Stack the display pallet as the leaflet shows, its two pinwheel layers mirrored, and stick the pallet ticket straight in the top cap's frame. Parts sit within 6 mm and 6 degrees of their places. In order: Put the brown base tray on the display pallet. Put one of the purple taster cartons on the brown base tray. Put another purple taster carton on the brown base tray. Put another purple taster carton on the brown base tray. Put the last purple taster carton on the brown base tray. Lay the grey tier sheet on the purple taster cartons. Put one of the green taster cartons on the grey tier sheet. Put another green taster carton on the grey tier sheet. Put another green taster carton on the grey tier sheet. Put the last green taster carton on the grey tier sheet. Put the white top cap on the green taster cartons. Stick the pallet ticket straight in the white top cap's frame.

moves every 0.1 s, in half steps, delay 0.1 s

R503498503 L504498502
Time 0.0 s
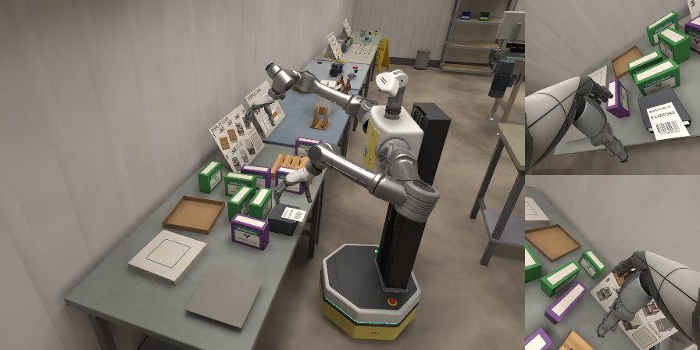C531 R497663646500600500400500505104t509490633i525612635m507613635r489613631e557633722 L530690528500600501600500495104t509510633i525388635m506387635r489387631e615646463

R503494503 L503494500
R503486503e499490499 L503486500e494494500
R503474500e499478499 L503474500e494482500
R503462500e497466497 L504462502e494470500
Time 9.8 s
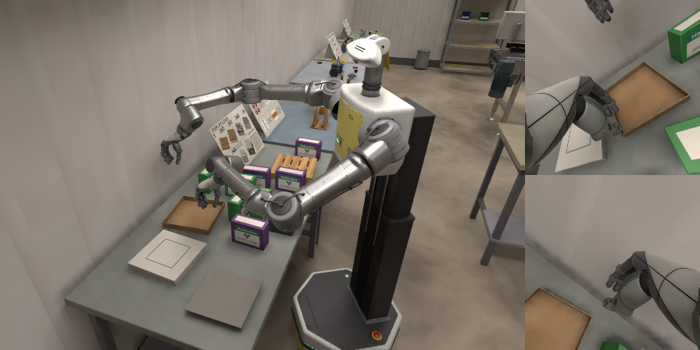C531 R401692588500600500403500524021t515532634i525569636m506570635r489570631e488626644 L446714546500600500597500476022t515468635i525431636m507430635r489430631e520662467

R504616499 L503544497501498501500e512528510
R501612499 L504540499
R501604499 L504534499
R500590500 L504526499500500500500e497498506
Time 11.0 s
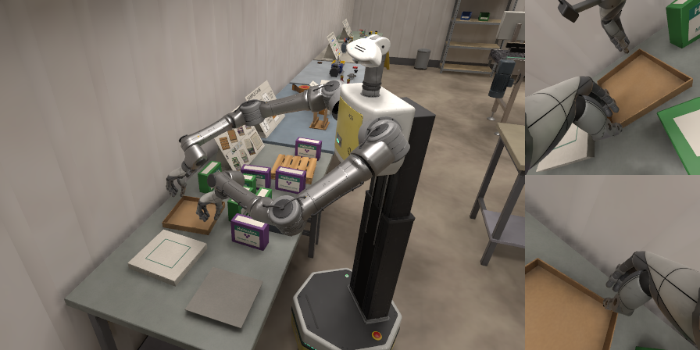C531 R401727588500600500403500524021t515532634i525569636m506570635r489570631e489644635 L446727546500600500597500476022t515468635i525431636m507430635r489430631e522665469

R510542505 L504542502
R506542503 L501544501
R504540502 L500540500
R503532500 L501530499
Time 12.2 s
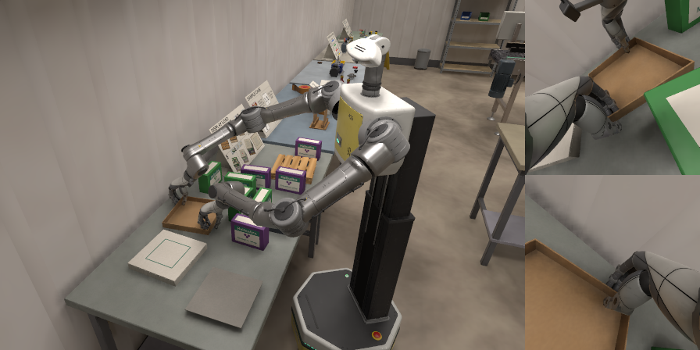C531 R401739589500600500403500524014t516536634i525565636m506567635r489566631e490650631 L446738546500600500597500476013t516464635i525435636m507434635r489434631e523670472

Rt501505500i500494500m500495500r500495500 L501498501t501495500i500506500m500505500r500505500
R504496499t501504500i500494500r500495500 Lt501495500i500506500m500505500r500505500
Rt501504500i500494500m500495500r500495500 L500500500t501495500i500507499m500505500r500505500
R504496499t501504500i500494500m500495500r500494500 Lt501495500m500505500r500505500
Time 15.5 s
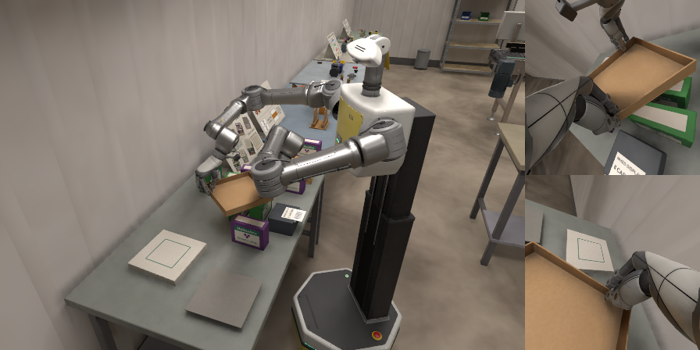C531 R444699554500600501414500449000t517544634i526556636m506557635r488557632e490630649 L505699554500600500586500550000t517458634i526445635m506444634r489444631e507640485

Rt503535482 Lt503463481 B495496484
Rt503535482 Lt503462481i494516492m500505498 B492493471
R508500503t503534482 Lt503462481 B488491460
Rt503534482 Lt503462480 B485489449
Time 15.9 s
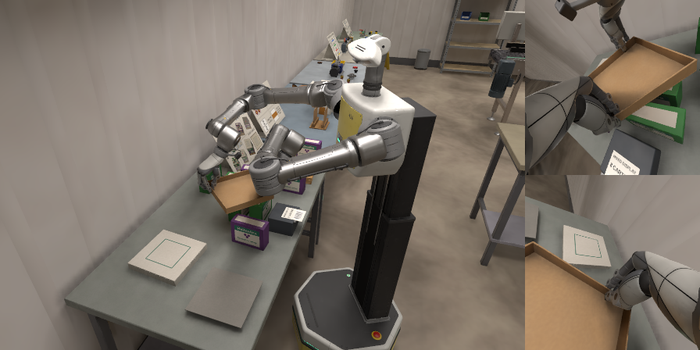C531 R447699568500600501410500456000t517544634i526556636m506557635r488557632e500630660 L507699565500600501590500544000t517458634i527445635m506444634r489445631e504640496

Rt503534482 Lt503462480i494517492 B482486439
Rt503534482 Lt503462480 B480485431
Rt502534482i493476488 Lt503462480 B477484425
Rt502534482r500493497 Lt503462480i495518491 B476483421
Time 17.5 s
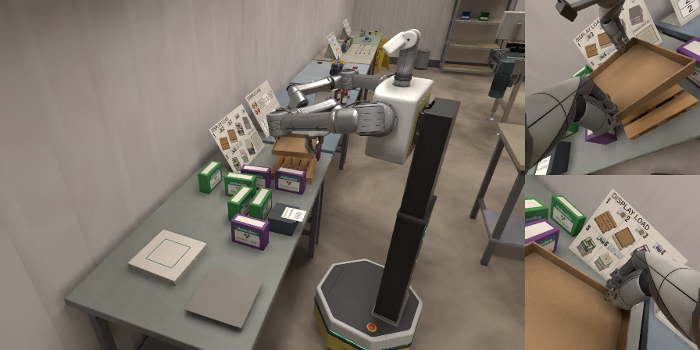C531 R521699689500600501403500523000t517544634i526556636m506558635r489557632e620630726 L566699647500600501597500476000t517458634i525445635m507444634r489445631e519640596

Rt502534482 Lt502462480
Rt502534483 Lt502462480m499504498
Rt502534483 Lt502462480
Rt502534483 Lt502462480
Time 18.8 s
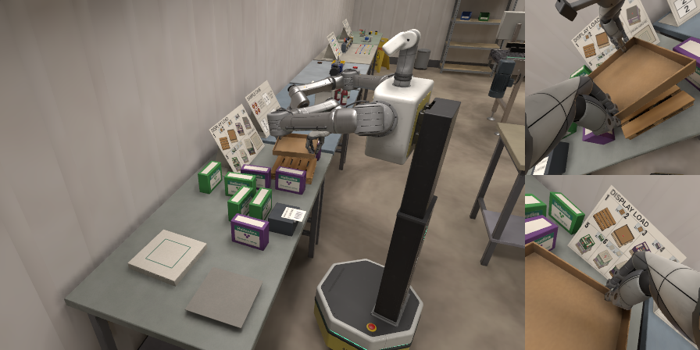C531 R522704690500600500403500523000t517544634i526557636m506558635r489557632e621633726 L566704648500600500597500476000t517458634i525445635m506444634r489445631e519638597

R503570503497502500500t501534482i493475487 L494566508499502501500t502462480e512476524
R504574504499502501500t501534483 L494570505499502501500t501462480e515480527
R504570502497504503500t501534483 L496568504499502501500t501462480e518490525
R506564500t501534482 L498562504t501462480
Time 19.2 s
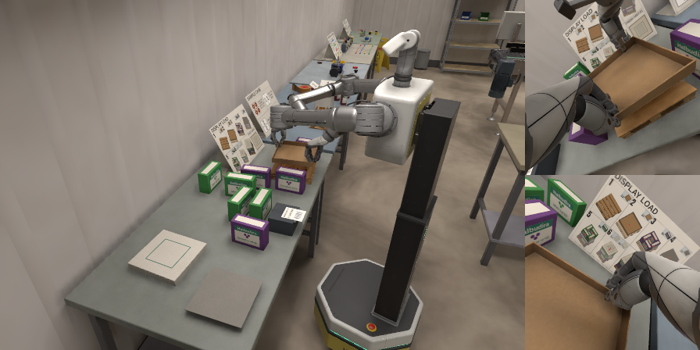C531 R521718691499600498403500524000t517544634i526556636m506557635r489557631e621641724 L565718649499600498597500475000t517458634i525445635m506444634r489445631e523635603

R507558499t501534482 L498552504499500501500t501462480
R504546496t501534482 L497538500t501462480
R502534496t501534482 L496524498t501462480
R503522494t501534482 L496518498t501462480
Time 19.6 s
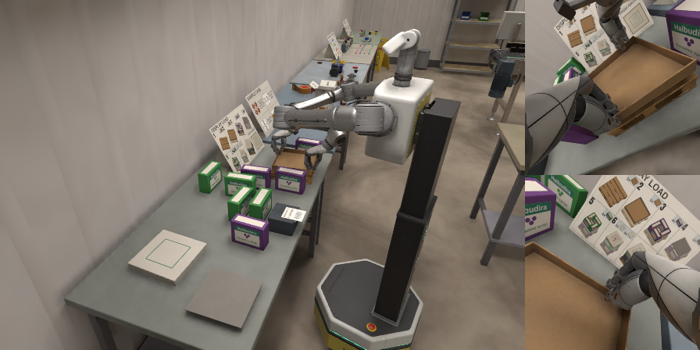C531 R522727692499600498403499525000t517544634i526556636m506557635r489557632e621646722 L565726649499600497597500474000t517458634i525445635m506444634r489445631e525639604

R503514494t501534482r500493496 L497512500t501462480
Rt501534482 Lt501462480
Rt501534482 L497500503t501462480
Rt501534482 Lt501462480
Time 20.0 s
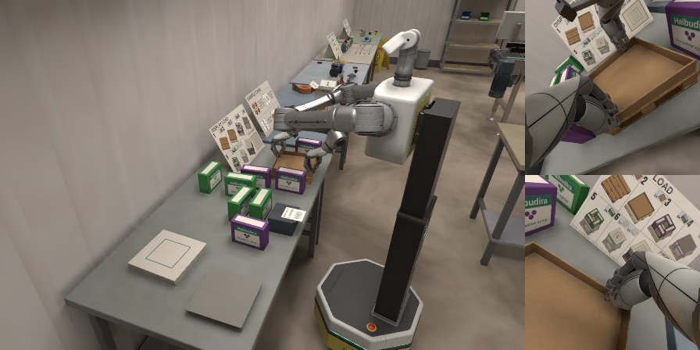C531 R522729691499600498403499525000t517544634i526556636m506558635r489557631e621647722 L565729649499600497597500474000t517458634i525445635m506444634r489445631e525640604

Rt501534482r500494497 Lt501462480
Rt501534482 Lt501462480
R503500497t501534482 L496496504t501462480r500506497
R503498497t501534482 Lt501462480
R503500497t501534482 L493498504t500462480
R503502497t501534482 L493500501t500462480
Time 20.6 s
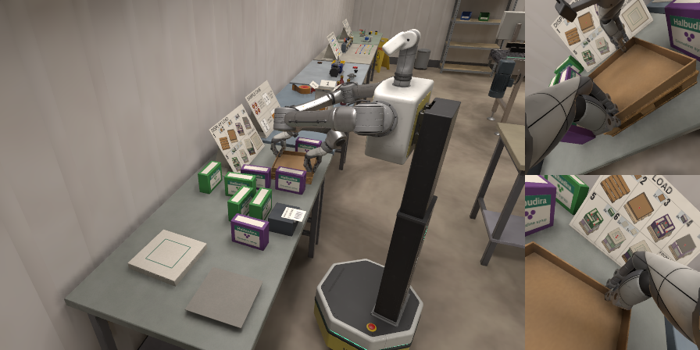C531 R522729692499600498403499525000t517544634i526557636m506558635r489558631e621647722 L565728649499600497597500474000t517458634i525445635m506444634r488445631e525640604

Rt501533483 Lt500462480
Rt501533483 Lt500462480
Rt501533483 Lt500462480
Rt501533483 Lt500462480
R503500494t500519492i496486494m500496498r500496498 Lt499478491i498510496m500502499r500503498
R503498494t500502500i500499500m500499500r500499500 L496496501t500498500i500501500m500501500r500501500
Rt500499500i500501500m500501500r500501500 L496494501t500501500i500499500m500499500r500499500
R503498494
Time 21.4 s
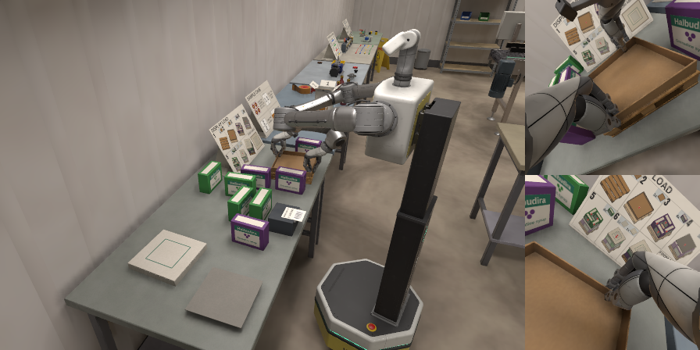C531 R522729692499600498403499525000t517543634i526558637m506559635r489558632e621647722 L565728649499600497597500474000t517460635i525445635m506444635r488445631e525640604

R502492496t500500499i500500499m500501499r500501499 L499492501t500499499i500498500m500498500r500498500
R502480496t500500499i501504501 L500482500i500498500m500498500r500498500
R502466496t500497499i501508500m500504500r500505500 L500466500t500500499i500495500m500495500r500495500
R500454497t499492500i501513498m500508501r500508501 L499452499t500503498i500491500m500491500r500491500
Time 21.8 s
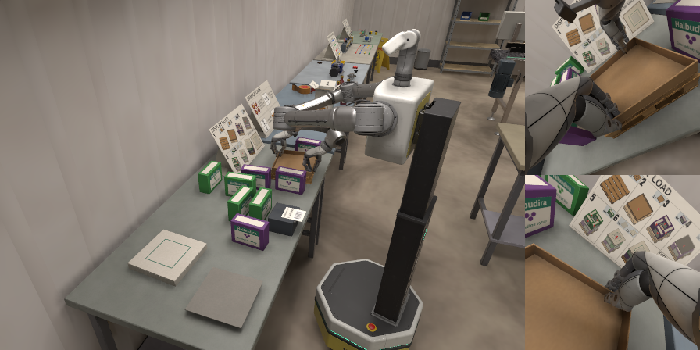C531 R522726692499600498403500525004t517541634i526560637m506561635r489561631e621645722 L564725650499600498597501475006t516464635i525442635m506441634r488442631e524637604

R500450497t498490500i499511495m500511500r500511500 L499450496t499507498i500488500m500489501r500491500
R500458497t498491500i499511498m500511500r500510500 L499460496t499508499i500489500m501490501r500490500
R500472497t499495500i499505501m500506500r500506500 L499474496t499505501r501492500
Li500496500
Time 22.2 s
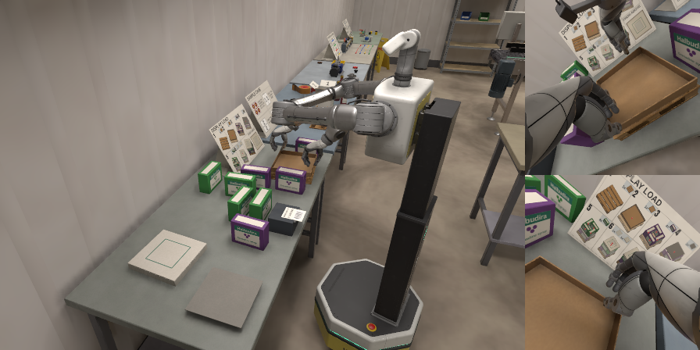C531 R522718691499600498403499525025t515531634i525572634m506572635r489572631e622640724 L564717650499600498597501475024t515470633i525430635m506430635r488431631e523632604

R501496499i500499501 Lm500499500
Rm500499500
hold
R503488497t499496500i500503500m500503500r500504500 L503492497
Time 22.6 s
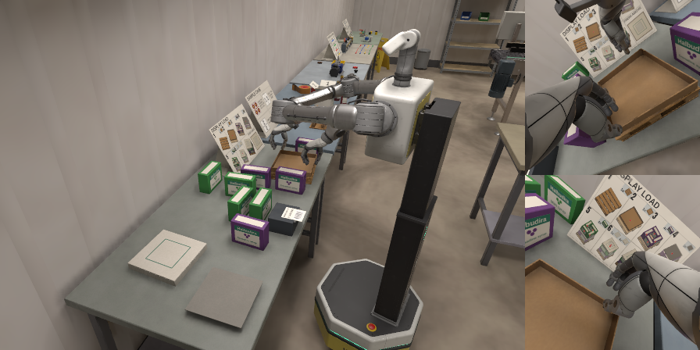C531 R522717692499600498403500525027t515529634i525572635m506572635r489573631e622640724 L564716650499600498597501475027t515471635i525428635m506428635r489427631e523631604

R503468497t499493500i500507500m500507500r500507500 L503478497
R508452503500506500500t498490500i500510500m500510500r500510500 L500462497e498456507
R521444513500516500500t498489500i500511500m500511500r500511500 L496448493e494438505
R541452532500532500500t498489500i500511500m500511500r500511500 L486448485500502500500
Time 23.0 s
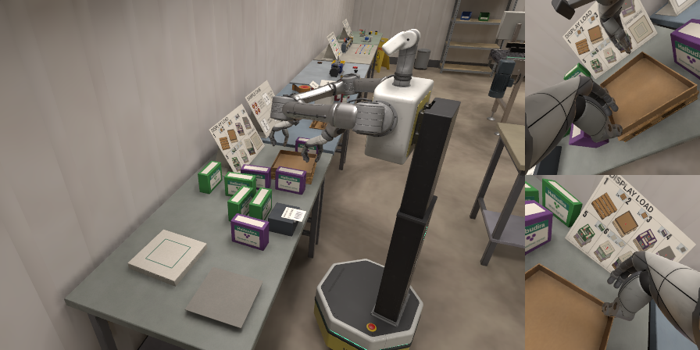C531 R524709693499600498405499530046t514520634i525582635m506582635r489583631e624635726 L564710649498600498597501475027t515471635i525428635m506428635r489427631e522624605

R566472550499550499500t498489500i500511500m500511500r500511500 L470460474501506499500
R580490562500562497500 L450476462501508499500
R582498566503566497500 L434486450500510500500
R580500565503568497500 L424490443500510500500
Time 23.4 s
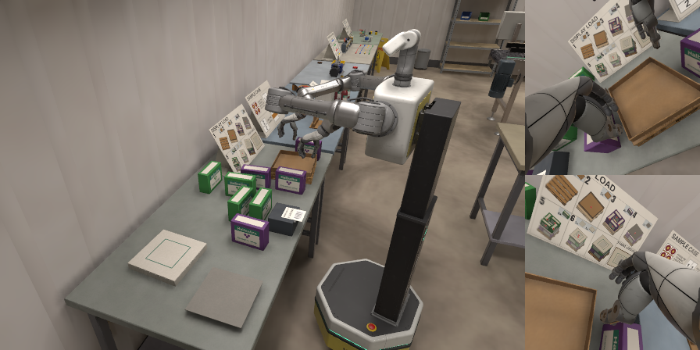C531 R538706705498600498424500565068t512509634i525593635m506593635r489594631e634633730 L555704643499600499595501469027t515471635i525428635m506428635r489427631e514616595

R584500563501568499500 L420488441500512500500
R586500562501568499500 L420486441500512500500
R587502566502568496500 L418480440500512500500
R586502568502568496500 L418482440501512499500
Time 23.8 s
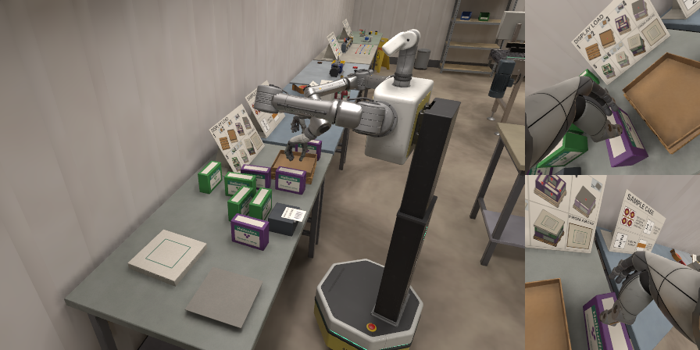C531 R555706719498600499463500593068t512509634i525593635m506593635r489594631e643633733 L538701631499600499592501461027t515471635i525428635m506428635r489427631e504607574

R584502566502568496500 L418486440501512499500
R583504565500566497500e532510502 L418488442501510499500e478478375
R584506569500568497500 L418488442500510500500e485482376
R587506569500568497500 L420490441500512500500e495478381
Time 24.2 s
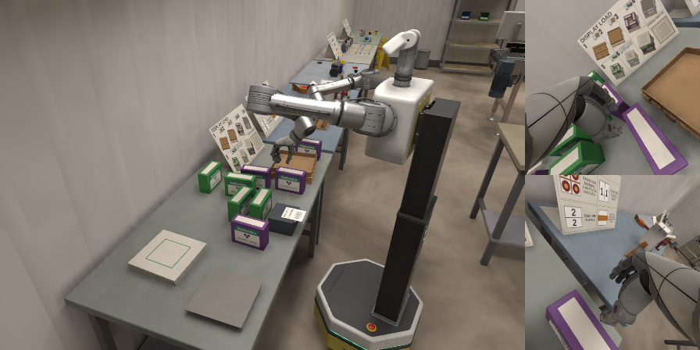C531 R572707734498600499510501600068t512509634i525593635m506593635r489594631e652633734 L521699619500600500589500454027t515471635i525428635m506428635r489427631e500601549

R588502571502568496500 L421492442503512500500e505472391
R590502566500566497500 L427490445503510500500
R583498559500562497500 L435488451501508499500
R572500547500552497500 L447488462500506500500
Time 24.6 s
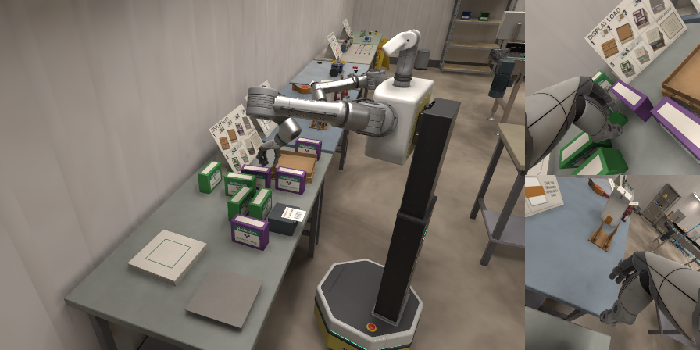C531 R590707748499600500553501585068t512509634i525593635m506593635r489594631e660633734 L506697608500600500585500447027t515471635i525428635m506428635r489427631e501595528

R550498535500536497500 L463492472500506500500
R529498525501522499500 L478496482
R512498510500510500500 L490498490
hold
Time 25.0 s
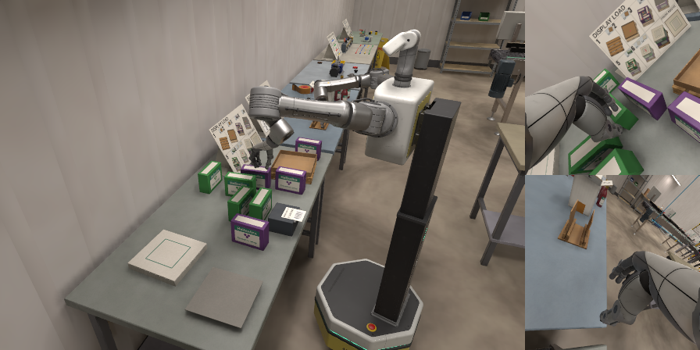C531 R597707753500600500568500573068t512509634i525593635m506593635r489594631e663632734 L500696604500600500583500444027t515471635i525428635m506428635r489427631e503593522

hold
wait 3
L503500500
hold
hold
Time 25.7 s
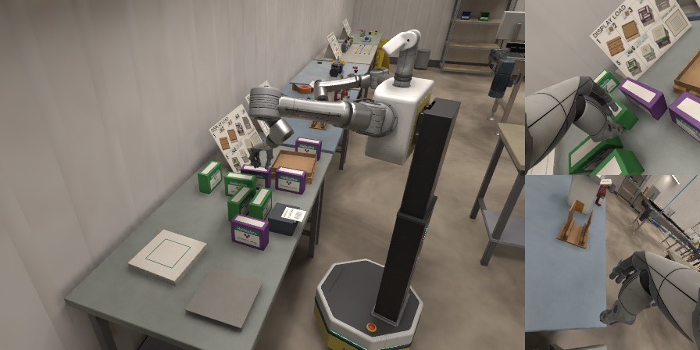C531 R597707753500600500568500573068t512509634i525593635m506593635r489594631e663632734 L500696604500600500583500445027t515471635i525428635m506428635r489427631e503594522

hold
B500502502
B500509508
R500496497 B500521518
B500533529
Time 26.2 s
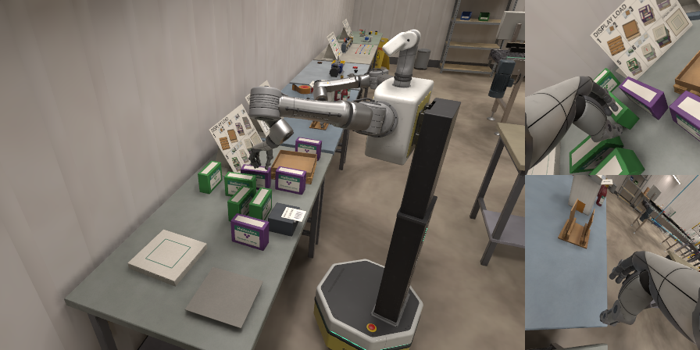C531 R592708750500600499566501575068t512509634i525593635m506593635r489594631e657632731 L498696599500600500585500447027t515471635i525428635m506428635r489427631e502594515

B499544539
B498553547
B498560554
B498565559
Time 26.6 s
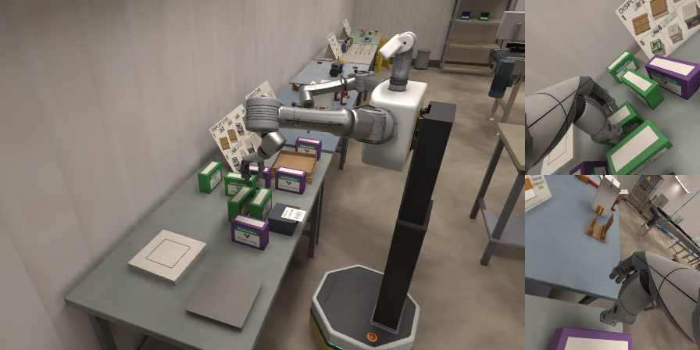C531 R558707722500600499556500583068t512509634i525593635m506593635r489594631e626632714 L485697560500600500591500458027t515471635i525428635m506428635r489427631e501594479

B497568562
B497570563
B497569562
B497566559
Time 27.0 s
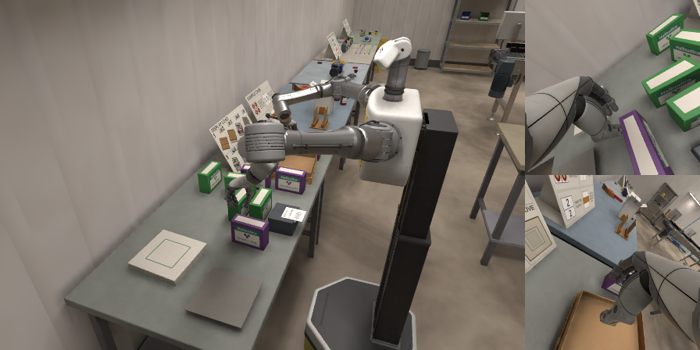C531 R520707680500600500541500591068t512509634i525593635m506593635r489594631e589632683 L477696508500600500597500475027t515471635i525428635m506428635r489427631e507594431

B497560554
B498552547
B499543539
B500533529
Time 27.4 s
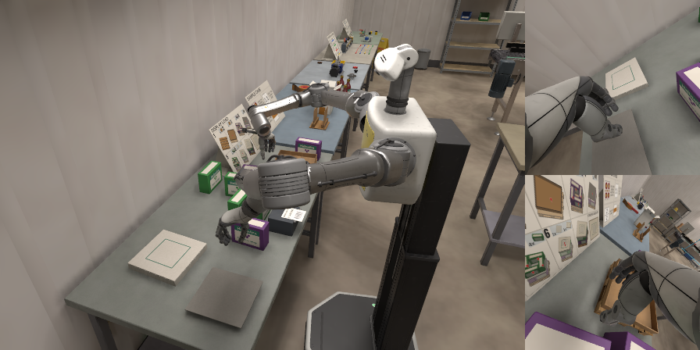C531 R496707642500600500528500596068t512509634i525593635m506593635r489594631e563632655 L477696465500600501599500488027t515471635i525428635m506428635r489427631e517594394

B500521519
hold
hold
hold
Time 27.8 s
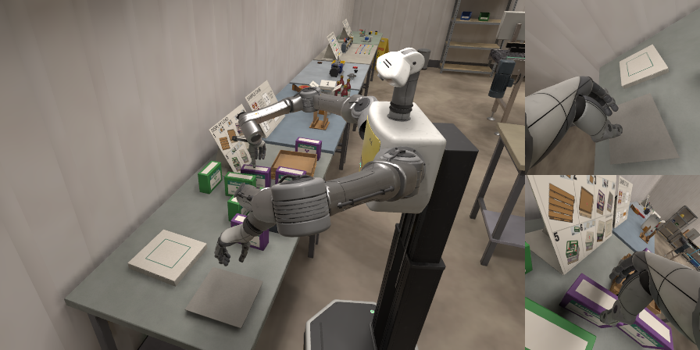C531 R491707633500600500524500597068t512509634i525593635m506593635r489594631e558632648 L478696456500600501600500492027t515471635i525428635m506428635r489427631e520594385

hold
hold
hold
hold
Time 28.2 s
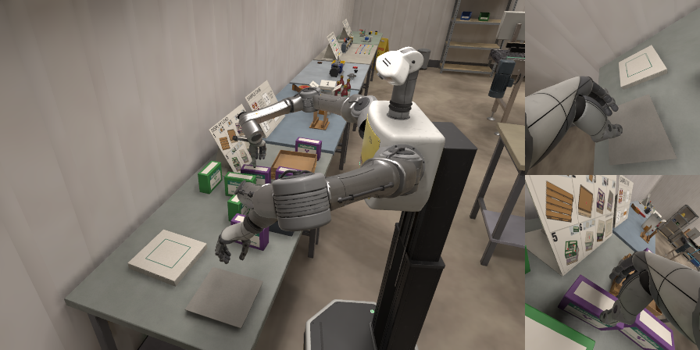C531 R491707633500600500524500597068t512509634i525593635m506593635r489594631e558632648 L478696456500600500600500492027t515471635i525428635m506428635r489427631e520594385

hold
hold
R499516499
R495536494
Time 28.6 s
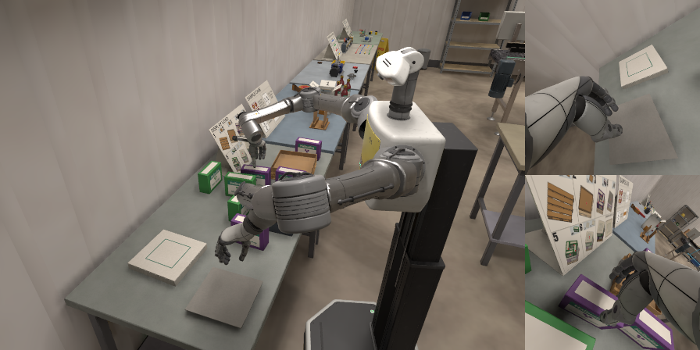C531 R491707633500600500524500597068t512509634i525593635m506593635r489594631e558633648 L478696456500600500600500492027t515471635i525428635m506428635r489427631e520594385

R495552491
R496554493501500501500
R499550496
R503540500
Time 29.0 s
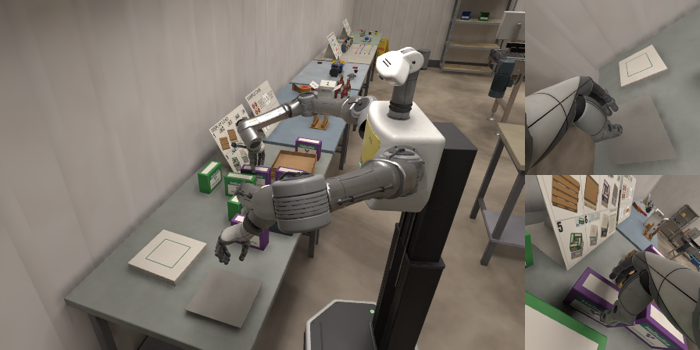C531 R490718632500600500524500597068t512509634i525593635m506593635r489594631e555639645 L478696456500600500600500492027t515471635i525428635m506428635r489427631e520594385

R503522500
R503506500
hold
hold
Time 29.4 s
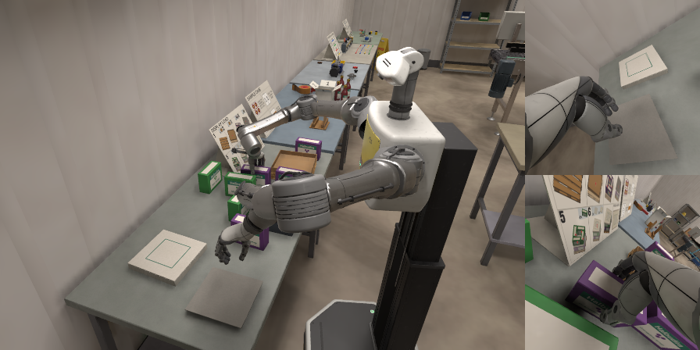C531 R490722632500600500524500597068t512509634i525593635m506593635r489594631e555641645 L478696456500600500600500492027t515471635i525428635m506428635r489427631e520594385

Rt501505500i500497500m500497500r500497500
R503496500t501508500i500493500m500493500r500493500
Rt502511500i500490500m500490500r500490500
Rt502511500i500489500m500489500r500489500
Rt500498500i500489500m500489500r500489500
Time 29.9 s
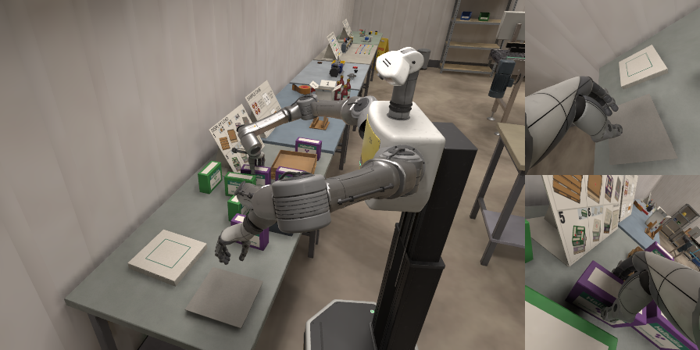C531 R490722633500600500524500597053t513515634i525584636m506585636r489584632e555640645 L478696456500600500600500492027t515471635i525428635m506428635r489427631e520594385

Rt500507499i499497499m500499499r500499500
Rt502524496i499491498m500497498r500497499
R502494496t504540490i498486496m500495497r500496499
R501478499t504541489i498482496m500491498r500495499
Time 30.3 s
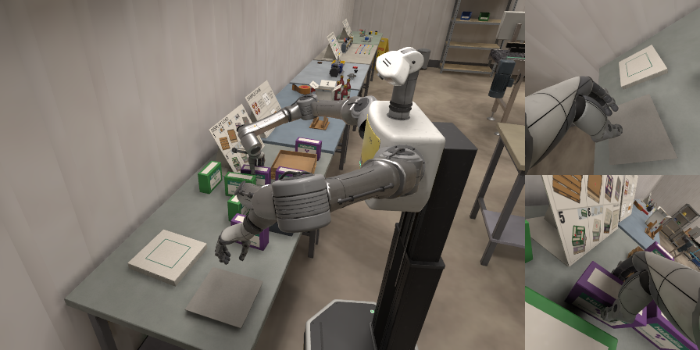C531 R490722632500600500524500597052t513516634i525584635m506584635r489584631e555640645 L478696456500600500600500492027t515471635i525428635m506428635r489427631e520594385

R504456502t504540489i498478496m500488498
R507426502t504539488i499477495
R510398502t504539488
R515378508t504540488
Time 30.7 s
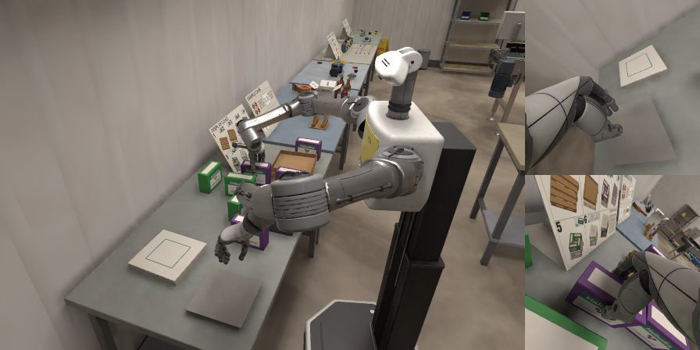C531 R491708633499600500524500597051t513517634i525584635m507584636r489585632e557634648 L478696457500600500600500492027t515471635i525428635m506428635r489427631e520594385

R522374520t504539489e523424522
R540392542t504539488e540420525
R556416562t504539488e563426532
R570448580499502499500t504540488e577442529
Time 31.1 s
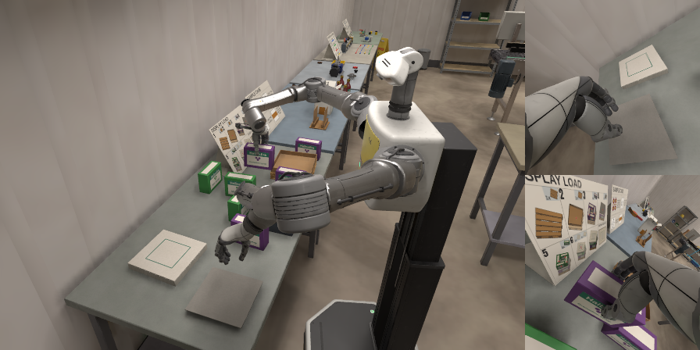C531 R499689643499600500524500597051t513517634i526584635m507584636r489585632e567618654 L478696456500600500600500492027t515471635i525428635m506428635r489427631e521594385

R577472587t504540488e581452525
R581498592500502500500t504539488e581460519
R582510593t504539488
R584518594501502499500t504539488
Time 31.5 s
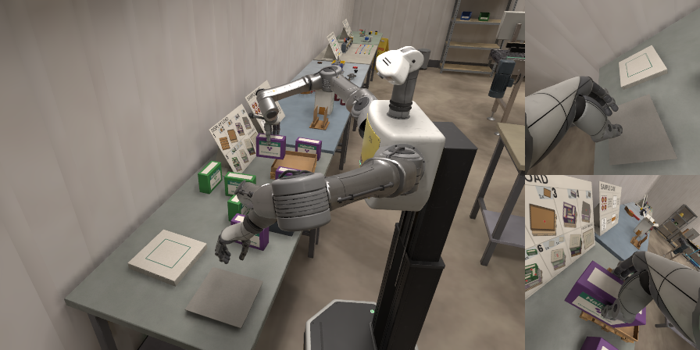C531 R513691660499600499525501597051t513517634i526584635m507584636r489585632e585608658 L478696457500600500600500492027t515471635i525428635m506428635r489427631e520594385

R582514593t504539488
R582516590t504539488
R581516586501502501500t504539488
R575510580t504539488
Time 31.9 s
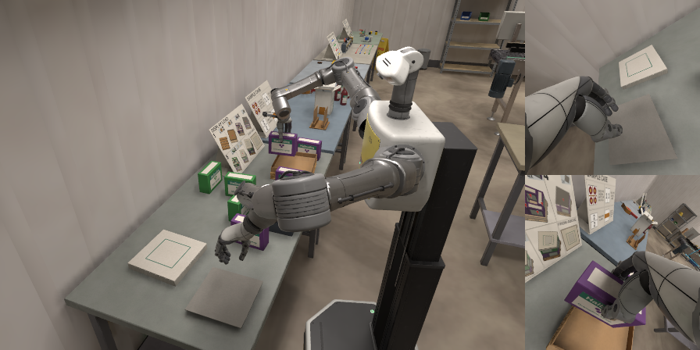C531 R532697682500600500527501596051t513517634i526584635m507584636r489585632e598600659 L478696457500600500600500492027t515471635i525428635m506428635r489427631e520594385

R566502570t504539488m499487496
R548498551t504539488
R534498531t504539488
R518496513501502499500t504539488
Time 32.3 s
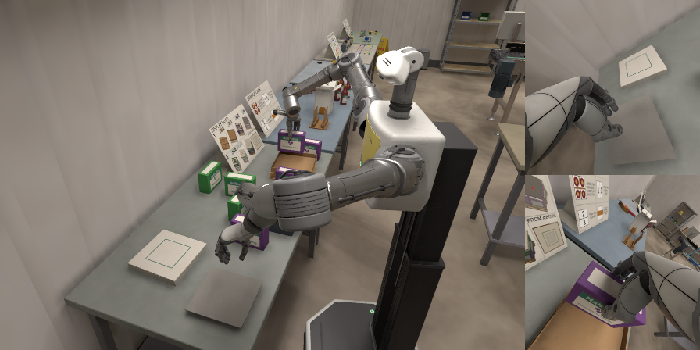C531 R540699692499600500527500596051t513517634i525584635m506584635r489585632e604596658 L478696457500600500600500492027t515471635i525428635m506428635r489427631e520594385

Rt504539488i498478495
Rt504539488
Rt504539488
Rt504539488
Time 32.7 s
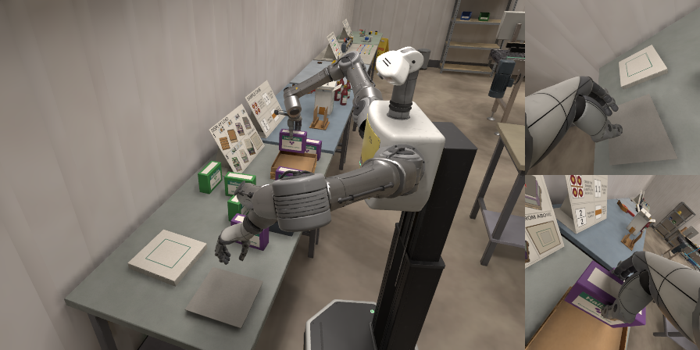C531 R540699693500600500527500596051t513517634i525584635m506584635r489585632e604596658 L478696457500600500600500492027t515471635i525428635m506428635r489427631e520594385

Rt504539488
R503490494t503539488
Rt503539488
Rt503539488
Rt503539489
Rt503539489
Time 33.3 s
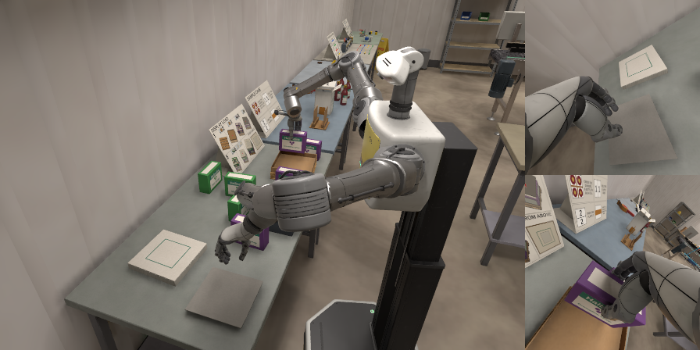C531 R541699692500600500527500596051t513517634i525584635m506584635r489584632e604596658 L478696457500600500600500492027t515471635i525428635m506428635r489427631e520594385

Rt503539488
R502496493t503540488
R503510489t503540488
R502522487t503539488
R502528493t503539488
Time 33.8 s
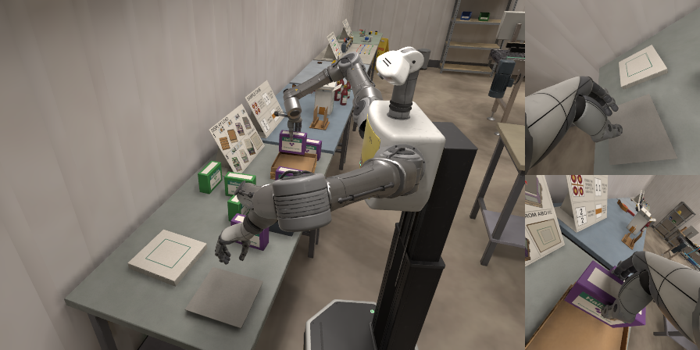C531 R541702691500600500527500596051t513517634i525584635m506584635r489584632e603598658 L478696456500600500600500492027t515471635i525428635m506428635r489427631e520594385

R501528499t503540488
R501528499t503540488
R500520500t503540488
R500512497500498500500t503539488
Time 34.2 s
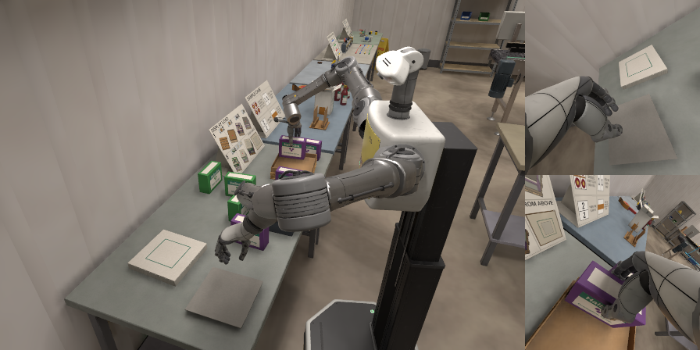C531 R540710691500600500527500596051t513517634i525584635m506584635r489584632e601603659 L478696457500600500600500492027t515471635i525428635m506428635r489427631e520594385

R500502497t503540488
R502496496t503540488
Rt503540489
Rt503539488
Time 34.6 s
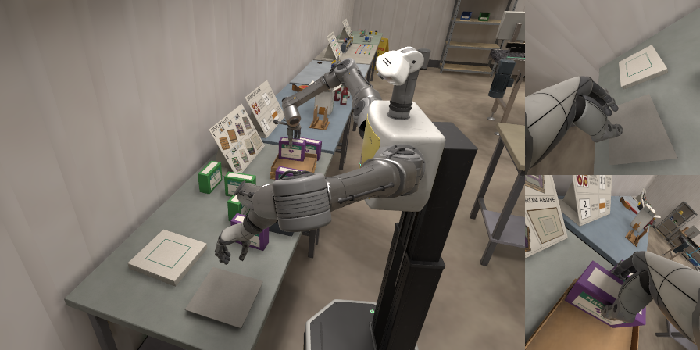C531 R540711691500600500527500596051t513517634i525584635m506584635r489584632e600604659 L478696456500600500600500492027t515471635i525428635m506428635r489427631e520594385

Rt503539488
R504494499t503539488
R506494500t503539489
R506494500500502500500t503540489
Rt503539489m500488497
Rt503540489
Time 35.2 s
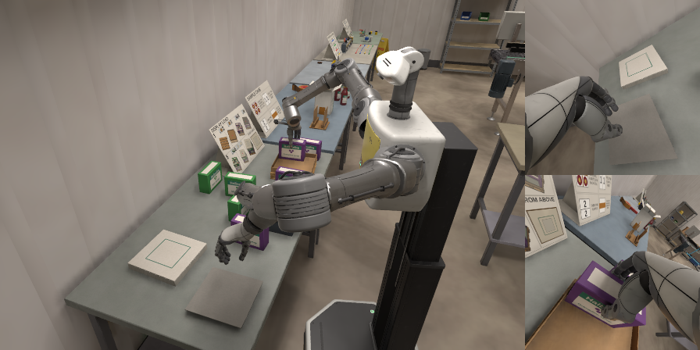C531 R540711692500600500527500596051t513517634i525584635m506584635r489584631e600604659 L478696456500600500600500492027t515471635i525428635m506428635r489427631e520594385

Rt503540488
Rt503540489
R503498497t501521497i499489499m500494499r500497500
Rt500501500i500500501m500499500r500499500
R503496497t500499500i500501500m500501500r500501500
R503496497r500501500
R503496494i500501500m500501500r500502500
